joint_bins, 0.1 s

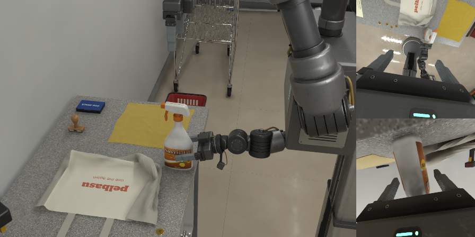R joints -18 -7 -30 109 28 -14 -17, 469 -80 989, 97 5 -26, -5 100 0, 91. L joints 161 -5 -140 92 -25 68 -163, 456 36 1471, 0 0 -100, 0 -100 0, 110. Torso joints 927. Camera 239 1149 1969, 16 -81 -56, -98 -18 -1

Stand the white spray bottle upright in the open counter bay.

129 128 128 127 128 128 128 211 128 128 128 128 128 128 128 255 128
